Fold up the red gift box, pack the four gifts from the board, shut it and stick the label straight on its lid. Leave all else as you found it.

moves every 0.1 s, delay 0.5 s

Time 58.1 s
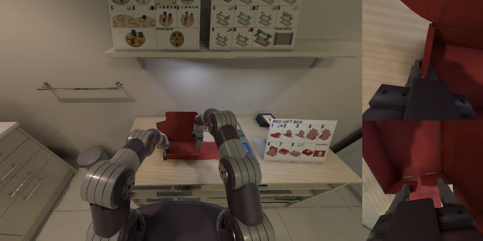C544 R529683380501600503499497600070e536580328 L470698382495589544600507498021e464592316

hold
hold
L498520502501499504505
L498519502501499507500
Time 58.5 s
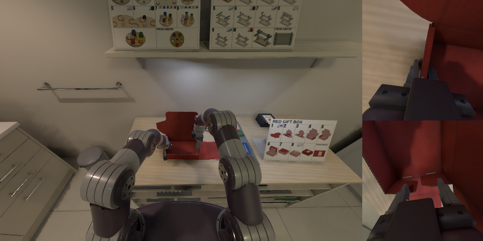C544 R529683380501600503499497600070e536580328 L470698382494589545600508498021e464592316

L498519502502499506500
L499519502503499505500
hold
L500519502
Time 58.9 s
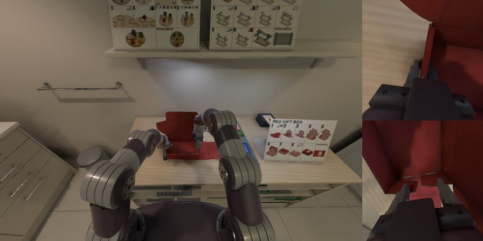C544 R529683380501600503499497600070e536580328 L470698382494589545600508498021e465592316

hold
hold
L502513502502499499500
L503507502502499495503
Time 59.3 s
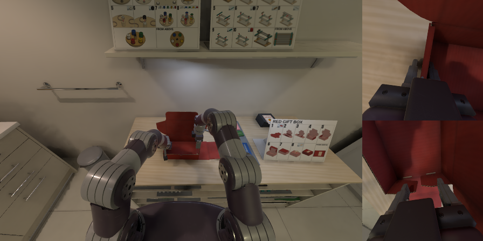C544 R529683380502600503499497600070e536580328 L469698382489589544599513497026e466593315

L503500502503498493500
L503494503503498493500
L502493503503499495500
L501495504503500498503
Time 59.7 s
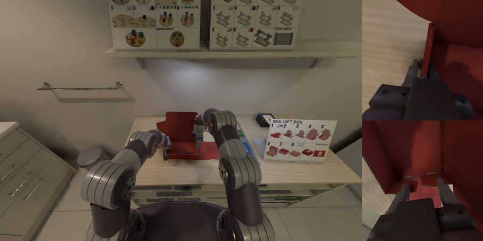C544 R529683380502600503499497600070e536580328 L469698382489589544599513497026e466593315

L500499502502500500495
hold
L500500500500500500500
L500500500
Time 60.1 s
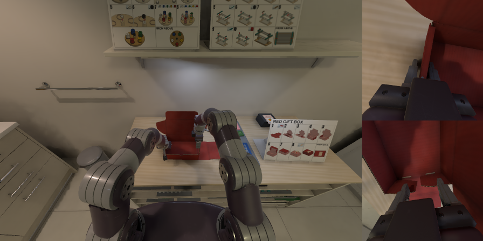C544 R529683379501600503499497600070e536579327 L470697380498590543600503498026e464590315

hold
hold
hold
hold
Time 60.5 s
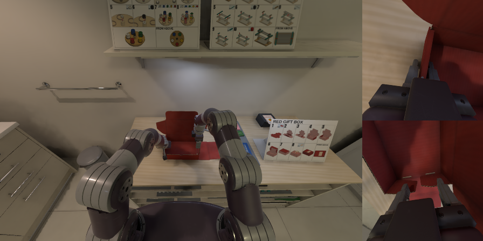C544 R529683379502600503499497600070e536579327 L470696381499589546600502498024e463590313

hold
L501501501
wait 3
R501499500 L500504500500500499494
R501491498498500501460 L500507500500500498500
R504484492498501501500 L500507500
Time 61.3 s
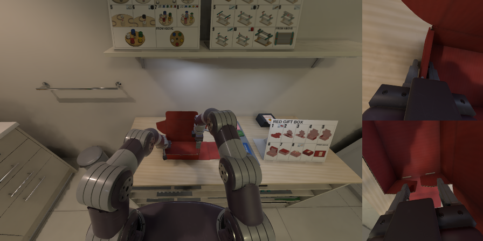C544 R529683379502600503499497600070e536579327 L470696381499589546600502498024e463590314

R510482484498503501460 L500508499
R524489480499506502471
R538497480500509503500
R547502487501510502500
R550503495501511502500
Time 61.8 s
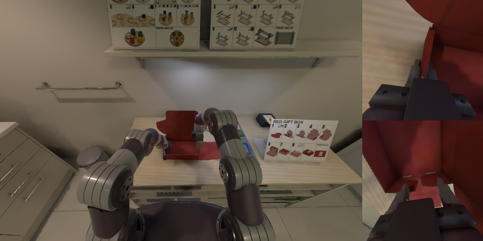C544 R529681378501600502499498600059e536578325 L470697381501589545600500498018e463590313

R550504505501511502500
R549506513501510502500
R547509517502510502500
R544514518502510502500
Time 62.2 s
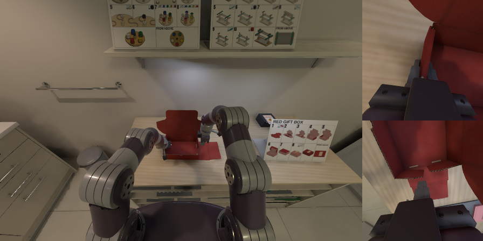C544 R537677372499600501505499600000e543570321 L471698381501589545600500498018e463590315

R535526516502510502500
R524535513502514501500
R512525508500528502500
R504508503497543502500
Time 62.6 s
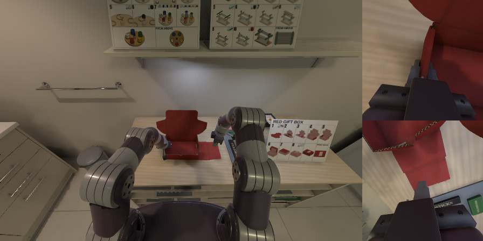C544 R560679372494600503523499597000e556572322 L470698381501590544600500498018e463590315

R500500501496551502500
R499500500496552503500
R499500500496552503500
R499499499496549503500
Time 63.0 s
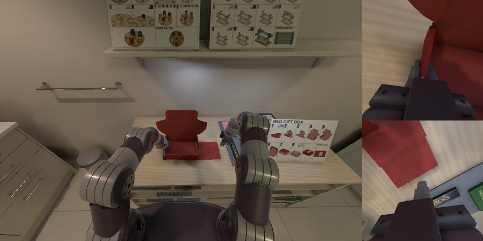C544 R575690378491599506539498592000e566584326 L470698380501590544600500498018e462590315

R499499499497530502500
R499499500499510501500
hold
hold
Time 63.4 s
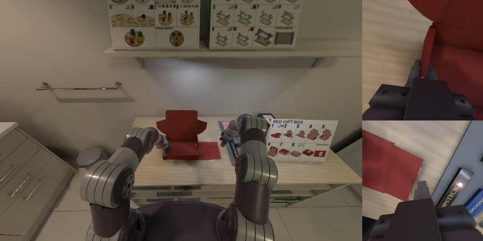C544 R577692379491599507590505544000e567587327 L470698381501590544600500498018e463590315

R497516501503500503500
R494531503506501505500
R492523503505501506500
R490504501504500507500
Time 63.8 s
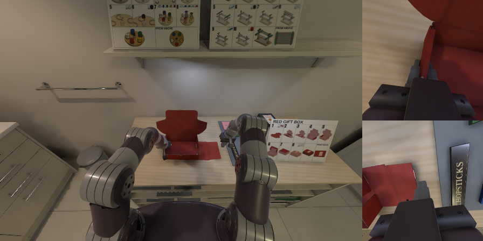C544 R577692379491599506600509499000e567586327 L470698381501590544600500498018e463590315

R489488499502500510500
R487478498501500513500
R482477498500499515500
R478480499500499516500
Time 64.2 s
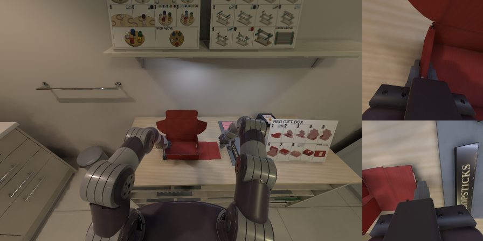C544 R576699380487599510599513498000e568591328 L470698381501590544600500498018e463590315

R474484499500499516500
R472484500500500515500
R469478498500500509500
R468472497500499503530
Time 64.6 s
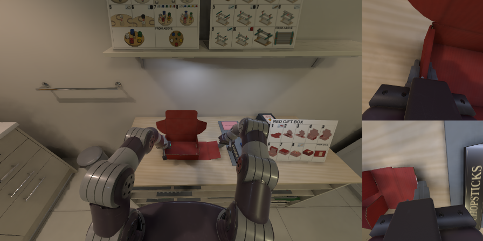C544 R572696381474595514596527499000e571590327 L470698381501590544600500498018e462590315

R470475497
R474482498499500501540
R476491499499500501540
R475499499500500501535
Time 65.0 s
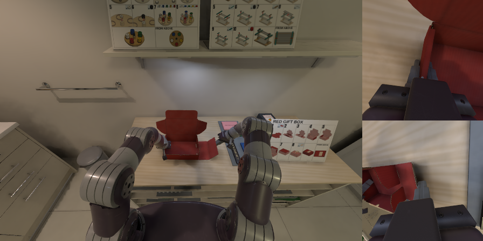C544 R562688381453587515588547499000e572588326 L470698381501590544600500498018e462590315

R468506499
R460511500500499500489
R461512500
R469510499500500499490
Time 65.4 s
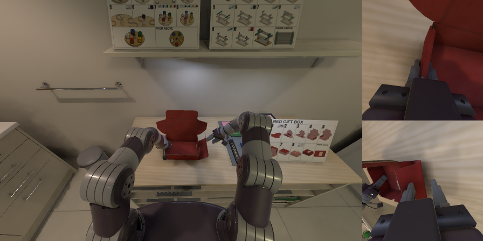C544 R550678380451586515587549499042e565580324 L470698381501590544600500498018e463590315

R477509499500500498500
R483508499500499495494
R491509499499499490500
R496511498499500486494
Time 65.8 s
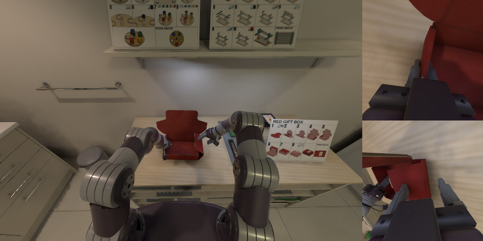C544 R539679380450586515586550499075e558579325 L470698381501590544600500498018e462590315

R498514498500500483500
R498516499500500482490
R501516499500500483491
R501516500500500484492
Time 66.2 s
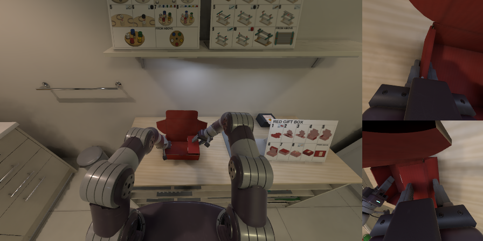C544 R526683381454587514588547499050e551581326 L471698381501590544600500498018e463590315

R507512501503501485500
R510507500506501487500
R507503500504500492500
R504502500
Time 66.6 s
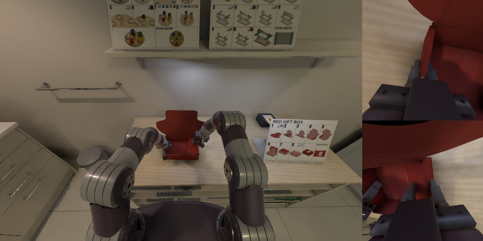C544 R527687381476596514597524499036e543580327 L470698381501590544600500498018e462590316

hold
hold
hold
hold
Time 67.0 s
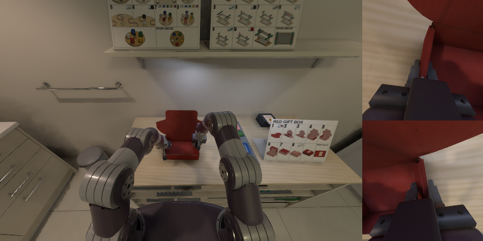C544 R529692380498598518600502499029e537581327 L471698381501590544600500498018e463590315

hold
hold
hold
hold
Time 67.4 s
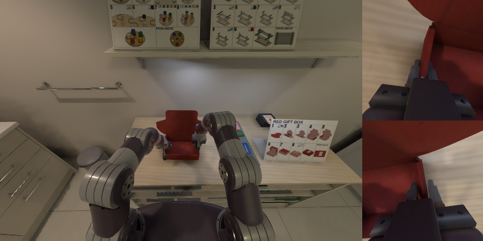C544 R530692380500598518600500499029e536581327 L471698381501590544600500498018e463590315

hold
hold
R501501501500499500478
hold
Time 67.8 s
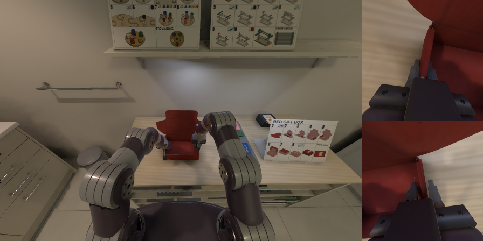C544 R530692380500598518600500499029e536581327 L471698381501590544600500498018e463590315

hold
hold
R499500499500500498504
hold
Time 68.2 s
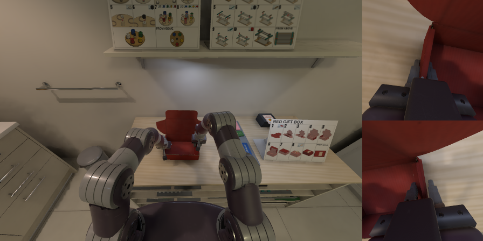C544 R530692380500598518600500499029e536581327 L471698381501590544600500498018e463590315

hold
R500500500
R500501500501499499500
R500502500503499499500
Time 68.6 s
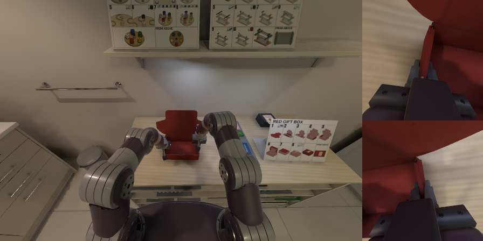C544 R530692380499598518600501499014e536581327 L470698381501590544600500498018e462590315

R501503500506500500500
R502505501510500499500
R502506500513500499500
R500506500512500499500
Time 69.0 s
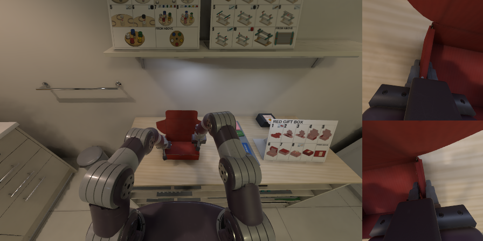C544 R530692380500598518600500499019e536581327 L471698381501590544600500498018e463590315

R501507499510500498500
R502507498509500497500
R501505497506500497491
R501503498
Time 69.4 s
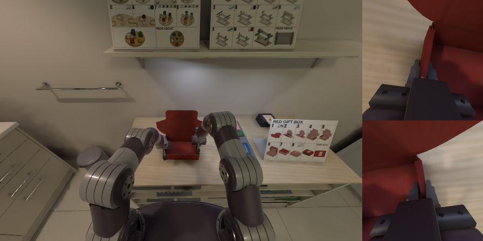C544 R530693381501596528600499499019e536580326 L471698381501590544600500498018e463590315

hold
hold
R500503500500499498494
R501506500500499497504
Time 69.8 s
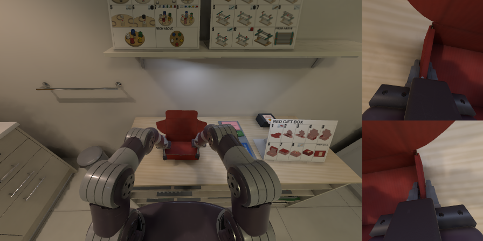C544 R530695381502590543600498499019e536588315 L471698381501590544600500498018e463590316

R501511499500500496500
R502515499499500496500
R501519499499500496500e496516503
R501520499
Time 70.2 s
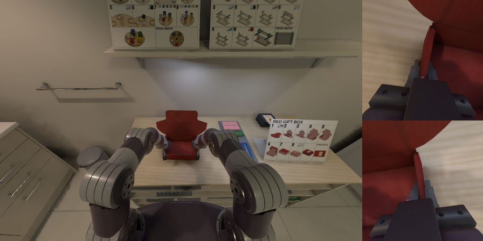C544 R530695380503589545600497499015e536589312 L470698381501590544600500498018e463590315

R501520499499499496500
R501521500
R501521500500499496514
R501520500
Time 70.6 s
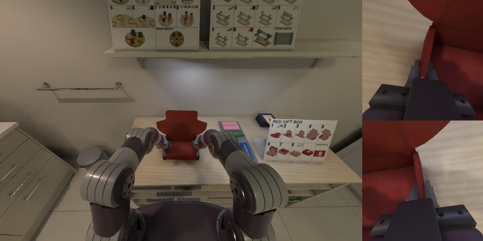C544 R530696381504589546600496499015e536591312 L470698382501590544600500498018e463590317

R501518500501500496487
R501518501
R501519501502500497497
R501520500 L499507501
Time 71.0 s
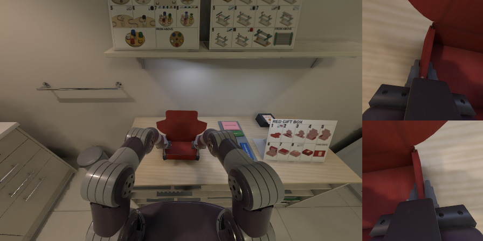C544 R531698381505589545600495499015e536591315 L471698382501590544600500498018e463591317

R501521500501501496500
hold
R500522500
hold
